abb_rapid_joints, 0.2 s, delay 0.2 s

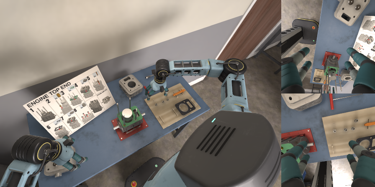R joints 96 58 -101 111 -89 83 -21, 443 -229 184, -1 1 -100, -28 -96 0, 93, tips 18 -55 132, 19 55 133, -19 55 133, -19 -54 133. L joints 92 85 -78 128 -74 91 53, 363 273 283, 3 -20 -98, 99 14 0, 82, tips 19 49 131, 19 -49 131, -19 -49 131, -19 49 131. Torso joints 730. Base. Camera 135 154 923, 41 -35 -84, -58 -81 6
T_ROB_R: MoveAbsJ [95.7,58.1,-101.1,111.5,-89.0,83.0,-20.7], vmax, fine, tool0;
T_ROB_R: g_MoveTo 93.1;
T_ROB_R: Set_thumb [18.5,-54.6,131.9];
T_ROB_R: Set_index [18.6,54.7,132.7];
T_ROB_R: Set_middle [-18.6,54.7,132.6];
T_ROB_R: Set_ring [-18.6,-54.5,132.6];
T_ROB_L: MoveAbsJ [91.7,84.7,-77.8,128.5,-74.1,91.4,53.2], vmax, fine, tool0;
T_ROB_L: g_MoveTo 82.3;
T_ROB_L: Set_thumb [18.6,49.5,131.4];
T_ROB_L: Set_index [18.6,-49.1,131.0];
T_ROB_L: Set_middle [-18.6,-49.1,131.0];
T_ROB_L: Set_ring [-18.6,49.1,131.0];
Set_torso [730.3];
Set_base [0.0,0.0,0.0];

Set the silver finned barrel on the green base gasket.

T_ROB_R: MoveAbsJ [94.5,50.8,-101.9,92.9,-87.6,81.6,-83.7], vmax, fine, tool0;
T_ROB_R: g_MoveTo 100.0;
T_ROB_R: Set_thumb [18.5,-57.6,130.9];
T_ROB_R: Set_index [18.6,57.7,130.7];
T_ROB_R: Set_middle [-18.6,57.7,130.6];
T_ROB_R: Set_ring [-18.6,-58.5,130.6];
T_ROB_L: MoveAbsJ [91.9,84.7,-77.7,128.5,-73.9,91.6,53.3], vmax, fine, tool0;
T_ROB_L: g_MoveTo 82.5;
T_ROB_L: Set_thumb [18.6,49.7,131.4];
T_ROB_L: Set_index [18.6,-49.4,131.0];
T_ROB_L: Set_middle [-18.6,-49.4,131.0];
T_ROB_L: Set_ring [-18.6,49.5,131.0];
Set_torso [729.1];
Set_base [-0.1,0.0,0.0];
